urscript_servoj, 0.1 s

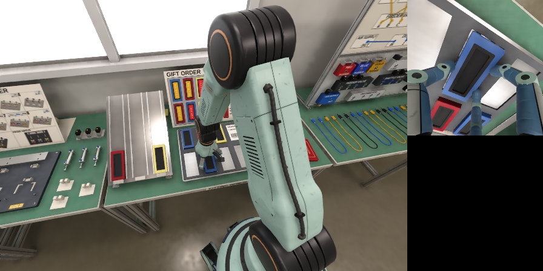R joints 10 27 126 4 19 -80, 365 -66 848, 0 0 -100, 39 92 0, 60, tips 0 -45 146, 28 20 145, -28 20 145. Torso joints 280. Base. Head -34 51. Camera 36 168 1525, 53 -35 -77, -55 -83 0
servoj([0.1675, 0.4723, 2.1984, 0.0611, 0.3397, -1.3917])
rq_move(148)
set_thumb([0.000, -0.045, 0.146])
set_index([0.028, 0.020, 0.145])
set_middle([-0.028, 0.020, 0.145])
set_torso([0.280])
set_base([0.000, 0.000, 0.0000])
set_head([-0.5878, 0.8860])

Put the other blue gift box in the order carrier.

servoj([0.1685, 0.4741, 2.1986, 0.0684, 0.3369, -1.3992])
rq_move(147)
set_thumb([0.000, -0.046, 0.146])
set_index([0.029, 0.021, 0.145])
set_middle([-0.029, 0.021, 0.145])
